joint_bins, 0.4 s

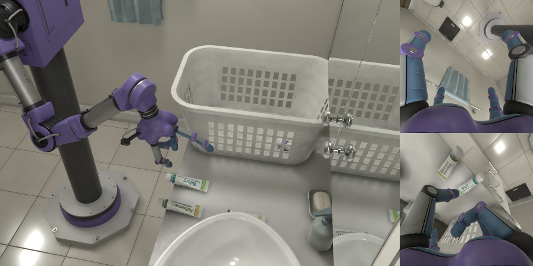R joints 24 20 105 77 -142 -30, 626 -355 977, 31 1 -95, -3 100 0, 55, tips 0 -37 179, -26 0 113, 0 37 179, -140 0 161. L joints 24 138 127 -70 103 -98, 329 363 1307, 0 0 -100, 0 -100 0, 195, tips 0 110 179, 110 0 179, 0 -110 179, -110 0 179. Camera 931 -1228 1968, -17 70 -70, 97 23 0

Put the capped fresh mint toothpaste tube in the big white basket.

113 126 125 116 140 117 71 128 128 128 128 128 128 128 128 128 128 128 128 128 128 128 128 128 128 255 128 128 128 128 128 128 128 128 128 128 128 128
